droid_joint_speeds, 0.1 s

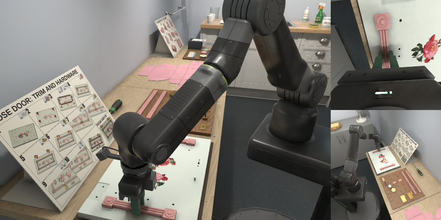R joints -73 59 64 0 57 53, 302 573 21, 0 0 -100, 35 -94 0, 19. Torso joints 501. Base. Camera -24 922 545, 51 -73 -46, -82 -57 0

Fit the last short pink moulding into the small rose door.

[0.00, -0.02, 0.00, 0.00, 0.02, 0.00, 0.69, 0.000, 0.000, 0.000, 0.00]
